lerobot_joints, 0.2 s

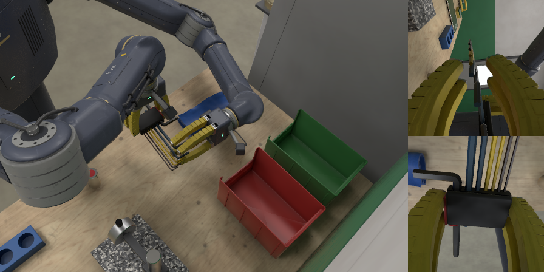R joints 111 14 -108 120 -101 83 -73, 424 9 1073, -1 0 -100, -51 -86 0, 72. L joints 57 24 -63 80 -59 87 -20, 533 -48 1072, -50 -86 0, 0 0 100, 27. Camera 729 -487 1929, -15 51 -85, 93 37 6
{"right_j1.pos": 111.1, "right_j2.pos": 14.3, "right_j3.pos": -107.6, "right_j4.pos": 119.9, "right_j5.pos": -100.8, "right_j6.pos": 82.5, "right_j7.pos": -73.0, "right_grip.pos": 65, "left_j1.pos": 57.0, "left_j2.pos": 23.8, "left_j3.pos": -63.1, "left_j4.pos": 79.6, "left_j5.pos": -58.8, "left_j6.pos": 86.9, "left_j7.pos": -19.8, "left_grip.pos": 24}

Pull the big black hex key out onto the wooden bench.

{"right_j1.pos": 111.4, "right_j2.pos": 14.1, "right_j3.pos": -107.7, "right_j4.pos": 120.1, "right_j5.pos": -101.3, "right_j6.pos": 82.6, "right_j7.pos": -72.5, "right_grip.pos": 56, "left_j1.pos": 54.5, "left_j2.pos": 28.8, "left_j3.pos": -62.0, "left_j4.pos": 87.7, "left_j5.pos": -57.9, "left_j6.pos": 84.3, "left_j7.pos": -17.4, "left_grip.pos": 24}
